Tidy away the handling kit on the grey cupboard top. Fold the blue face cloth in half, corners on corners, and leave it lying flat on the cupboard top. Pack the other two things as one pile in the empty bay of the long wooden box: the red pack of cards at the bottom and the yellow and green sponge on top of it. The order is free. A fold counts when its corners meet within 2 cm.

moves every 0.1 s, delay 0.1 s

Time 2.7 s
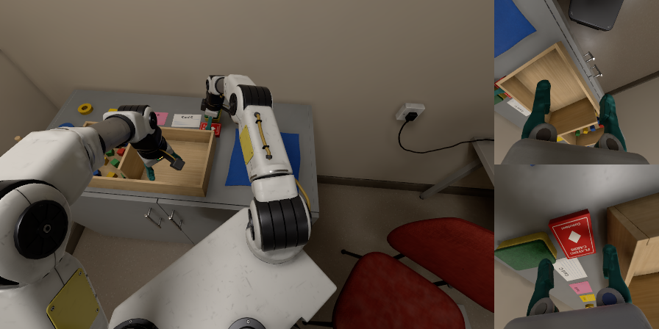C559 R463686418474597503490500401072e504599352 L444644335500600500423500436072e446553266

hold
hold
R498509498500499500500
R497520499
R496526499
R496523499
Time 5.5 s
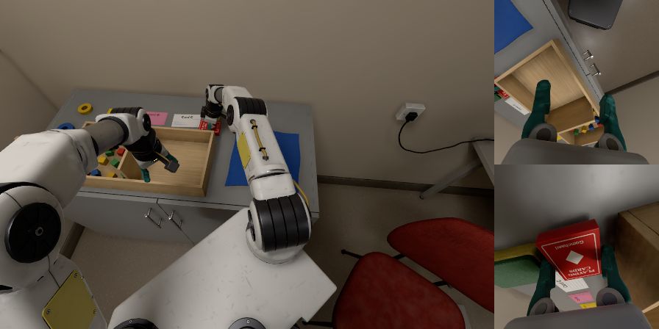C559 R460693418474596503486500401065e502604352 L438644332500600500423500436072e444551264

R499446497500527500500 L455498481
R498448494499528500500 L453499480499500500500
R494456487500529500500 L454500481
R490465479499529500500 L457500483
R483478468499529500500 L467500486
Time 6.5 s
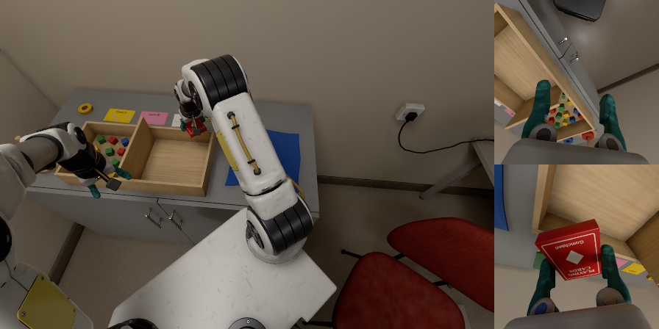C559 R450668396486597522414500448065e490569334 L411644322500600500423500436072e437550260

R485522470500528500500
R490532479500528499500
R496542490500528500500
R499547496500527500500
R501544498500521500500
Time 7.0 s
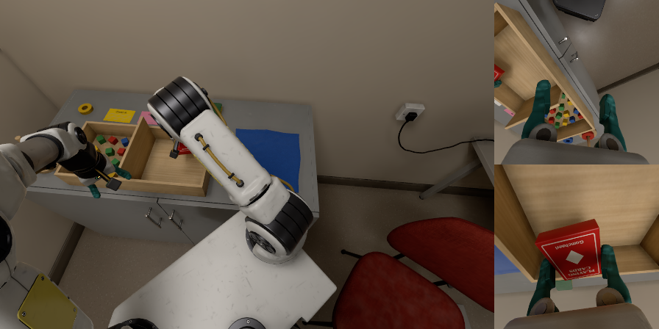C559 R444685386499597525400500497065e471578325 L411644322500600500423500436072e437550260

R501535498500513500500
R501524498501506501500
R501516499
R501508499
R500502500500500500500
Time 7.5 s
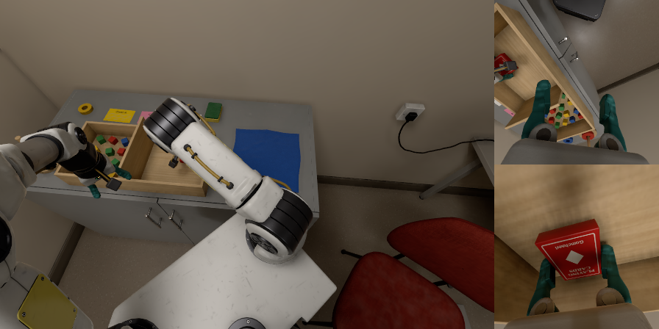C559 R444697385502597526400499510065e467587326 L411644322500600500423500436072e437550260

hold
hold
R501499499
hold
hold
R501499499 L501498498
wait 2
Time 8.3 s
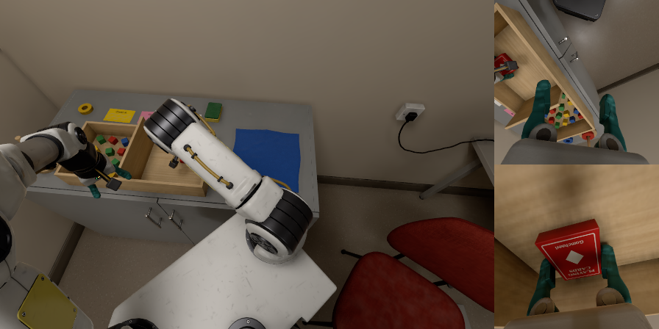C559 R444697385502597526400500510065e467588326 L411644322500600500423500436072e437550260

hold
R501500499500500500514
hold
hold
hold
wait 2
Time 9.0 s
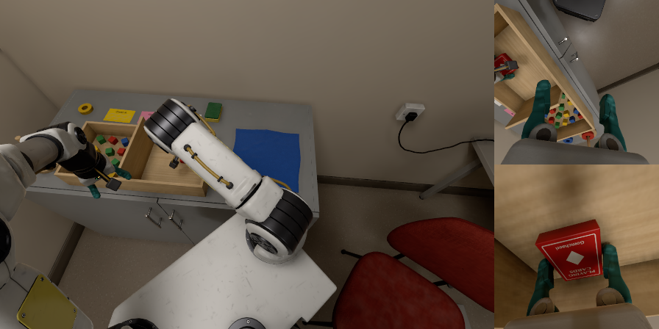C559 R445698385502597526400500509072e467588326 L411644322500600500423500436072e437550259

R500497499
R501488499
R502478500
R505470512504500500500
R510468526508501500500 L501499499
R514469540511502500500
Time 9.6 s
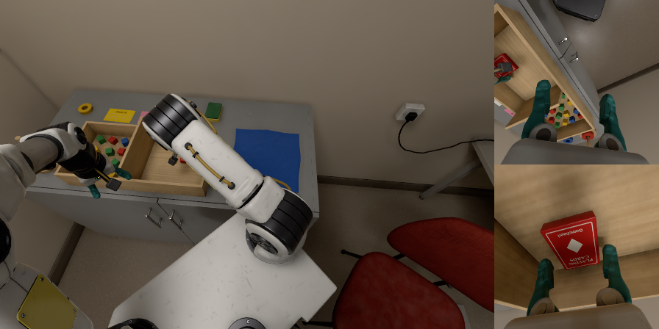C559 R445691387502596527400499509072e468583325 L411643322500600500423500436072e437550259

R517472547512502501500
R519479552513502501500
R520487555513502501500
R522495559514502500500
R522503560514502500500
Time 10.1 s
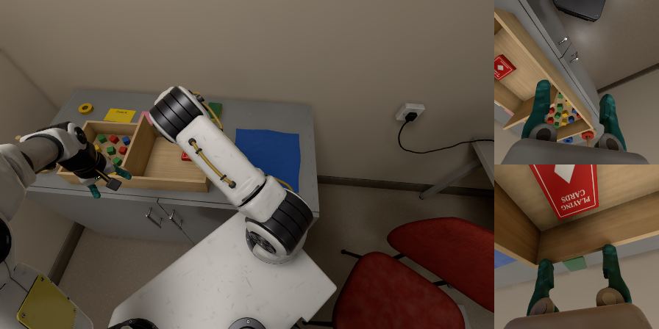C559 R453679409502589545401496512072e472582329 L411643322500600500423500436072e437550260

R520508555514501501500
R518510549513501501500
R514509538511501501500
R510507527508501500500
R505504514
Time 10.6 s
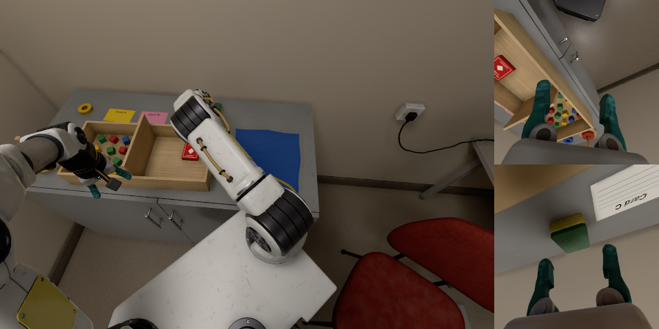C559 R461683434503579561401493514072e475598338 L411643321500600500423500436072e437550259

hold
hold
hold
hold
R501508504
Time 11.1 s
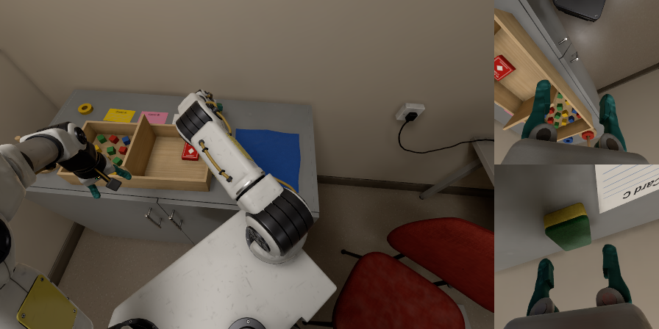C559 R463684438503577564401493514072e476602340 L411643321500600500423500436072e437550259

R502517509501501500500
R503524511501502500500
R504529514
R504533517
R506536518507503497473
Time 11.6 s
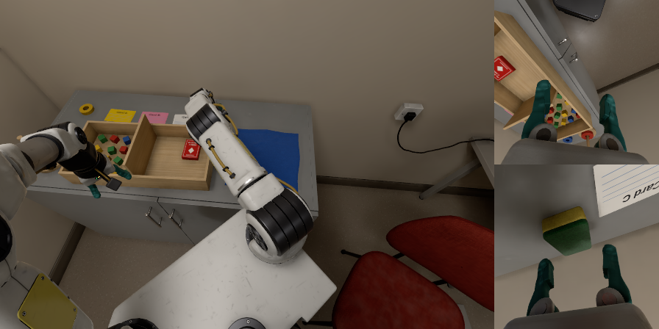C558 R461687442500581559401491513072e482610348 L410643323500600501423500436072e436550263

R499503504500500499500
R496502500500498499500
R497497498503499498514 L500500501
hold
hold
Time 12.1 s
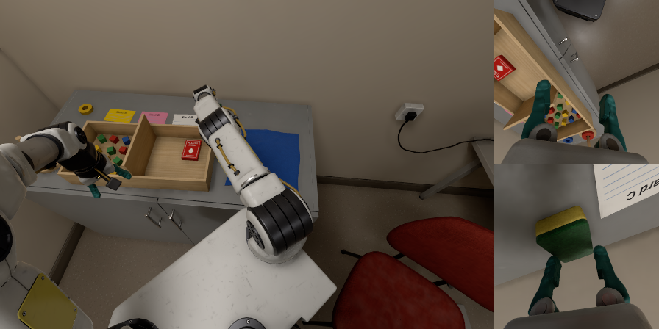C559 R462689442498585553402488514046e485611346 L411644322500600500423500436072e436550260

hold
R501486502506500498489
R503479506505500497500
R504474510505500497500
R505477511504500497514
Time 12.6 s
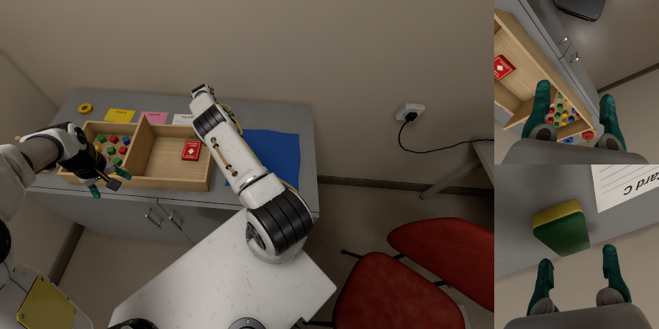C559 R462686443501581559401491514072e483609345 L411643321500600500423500436072e437550259

R504485507503500498500
hold
hold
hold
hold
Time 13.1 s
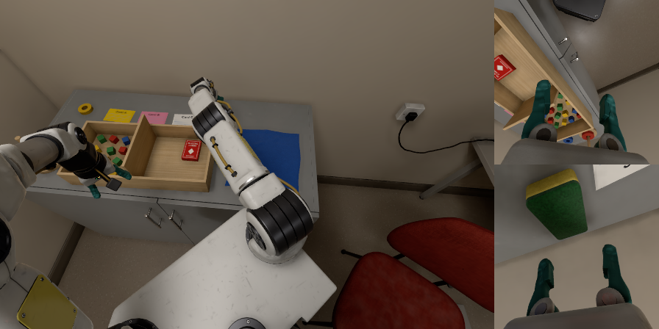C559 R463680446503578562401493514072e483608345 L411644321500600500423500436072e437550259

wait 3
R500498498
hold
hold
R500501498 L500502499
R500508498e501511501 L500508499e499509502
R500517498e501519501 L500517499e499518502
R501524499e501527501 L500524498e499525501
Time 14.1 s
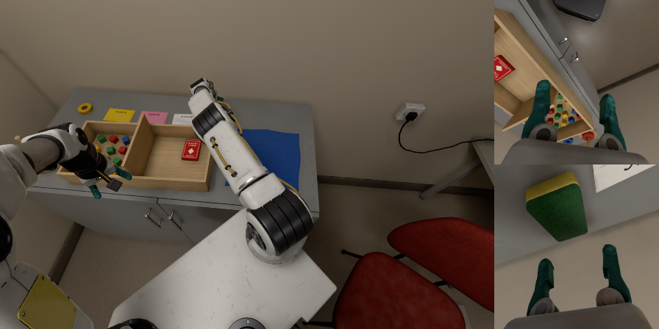C559 R463681446503579562401493514072e483608345 L411644322500600500423500436072e436550260

R501524499e501528500 L500525499e499526501
R501520499e500524500 L500522499e500525500
R500512498 L500514499e500518500
hold
R500499498
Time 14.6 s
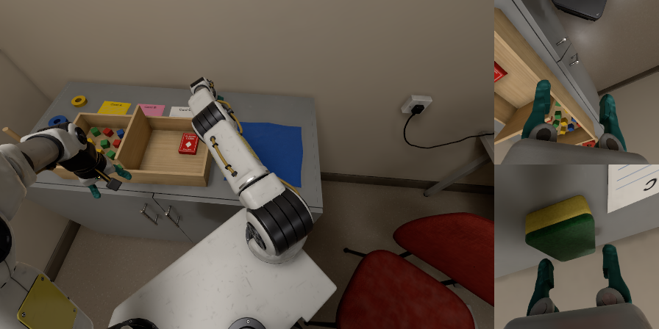C559 R463680446503578562401493514072e483607345 L411644322500600500423500436072e437550259

hold
hold
hold
R500503500498500501500
R501507501495500503500
R502511502
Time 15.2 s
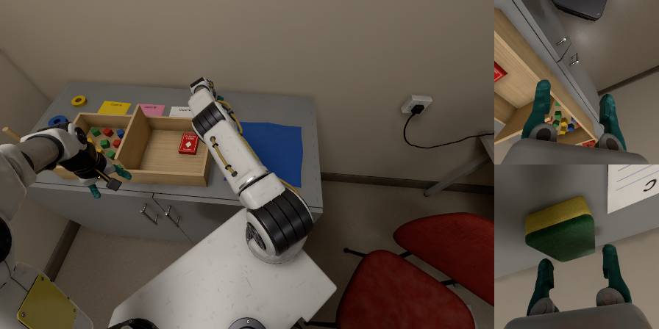C559 R463680446503579561401493514072e483608345 L411644322500600500423500436072e437550259

R502511501
R501508499
R500502498500499500500 L500499498
R500499498
R500498498500500500473
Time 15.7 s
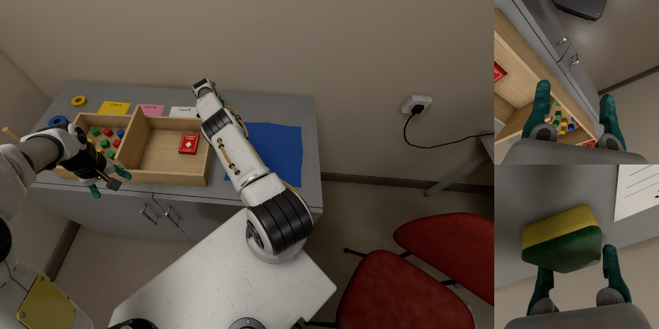C559 R464685447501581558401491514072e487615347 L411644322500600500423500436072e437550259

hold
hold
hold
hold
hold
